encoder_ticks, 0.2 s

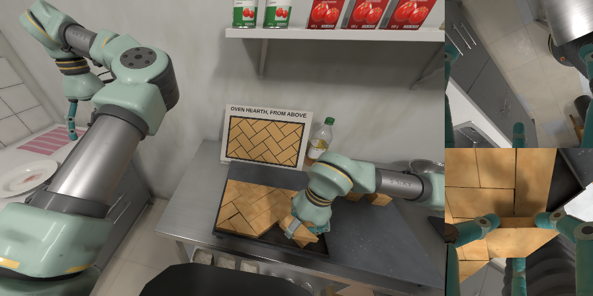R joints 83 46 -87 131 -132 111 36, 374 -187 139, 0 0 -100, -98 -21 0, 56, tips 0 -34 146, 29 13 145, -36 21 147. L joints 112 -10 84 81 -64 -129 62, 485 434 379, 0 0 -100, 0 -100 0, 142, tips 0 82 147, 71 -41 147, -71 -41 147. Torso joints 483. Base. Camera 112 12 631, 77 11 -63, 14 -99 0
2988,2576,1053,3539,544,3315,2457,56,0,-34,146,29,13,145,-36,21,147,3319,1936,3002,2964,1325,582,2755,142,0,82,147,71,-41,147,-71,-41,147,483,0,0,2048

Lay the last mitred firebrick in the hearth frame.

2969,2528,1058,3538,524,3323,2525,41,0,-28,144,21,12,143,-21,12,143,3320,1936,3002,2965,1325,582,2755,142,0,82,147,71,-41,147,-71,-41,147,483,0,0,2048
